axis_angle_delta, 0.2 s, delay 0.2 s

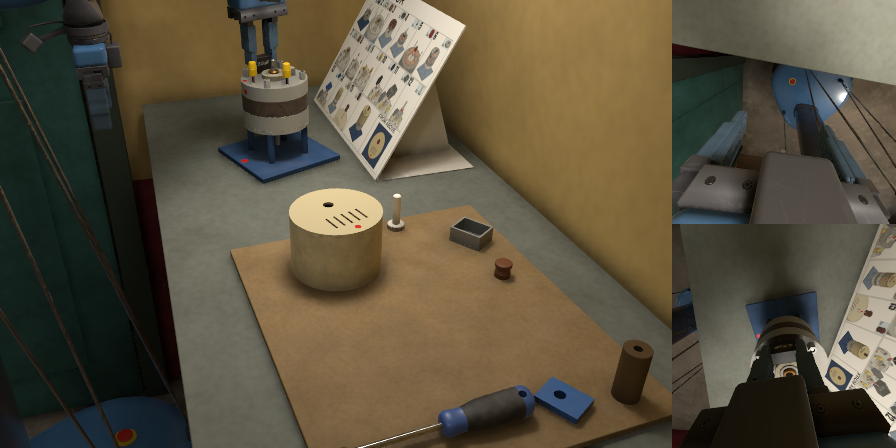R 448 254 1033, 0 0 -100, 94 35 0, 31. L 161 211 977, 0 0 -100, 0 -100 0, 94. Base. Camera 246 -959 1406, 23 83 -51, 96 -28 -1

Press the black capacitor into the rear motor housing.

right position: 0.0 -0.1 -0.2; gripper: 4.6
left position: 0.1 0.0 0.0
base: 0.0 0.0 0.0
